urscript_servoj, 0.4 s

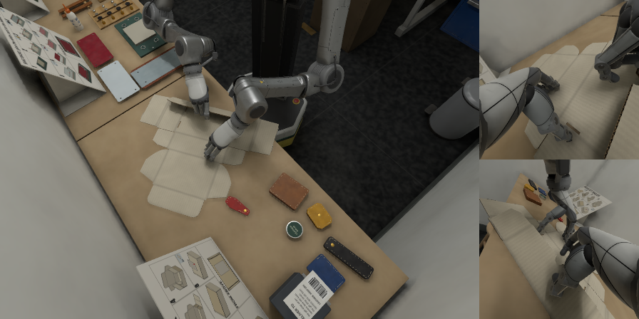R joints 25 31 -55 120 10 -65 39, 541 -22 842, 17 12 -98, 79 57 20, 28, tips 15 20 122, 17 81 123, 6 47 80, -11 43 71. L joints 25 19 -30 103 27 -73 22, 631 82 818, -5 -16 -99, -91 42 -3, 104, tips 9 7 133, 25 -112 135, 7 -115 135, -11 -113 131. Torso joints 740. Base. Camera 968 371 1654, -34 -22 -91, -44 90 -5
servoj([0.4437, 0.5335, -0.9576, 2.1004, 0.1828, -1.1317, 0.6736]) # right
rq_move(186) # right
set_thumb([0.015, 0.020, 0.122]) # right
set_index([0.017, 0.081, 0.123]) # right
set_middle([0.006, 0.047, 0.080]) # right
set_ring([-0.011, 0.043, 0.071]) # right
servoj([0.4401, 0.3267, -0.5312, 1.7967, 0.4642, -1.2747, 0.3829]) # left
rq_move(0) # left
set_thumb([0.009, 0.007, 0.133]) # left
set_index([0.025, -0.112, 0.135]) # left
set_middle([0.007, -0.115, 0.135]) # left
set_ring([-0.011, -0.113, 0.131]) # left
set_torso([0.740])
set_base([0.000, 0.000, 0.0000])

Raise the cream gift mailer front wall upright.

servoj([0.4387, 0.5349, -0.9569, 2.0776, 0.1843, -1.1004, 0.6654]) # right
rq_move(189) # right
set_thumb([0.015, 0.022, 0.124]) # right
set_middle([0.006, 0.047, 0.081]) # right
set_ring([-0.011, 0.043, 0.072]) # right
servoj([0.4383, 0.3245, -0.5347, 1.7656, 0.4849, -1.2656, 0.3706]) # left
rq_move(36) # left
set_thumb([0.010, 0.006, 0.133]) # left
set_middle([0.007, -0.105, 0.137]) # left
set_torso([0.739])
set_base([0.000, 0.000, 0.0003])
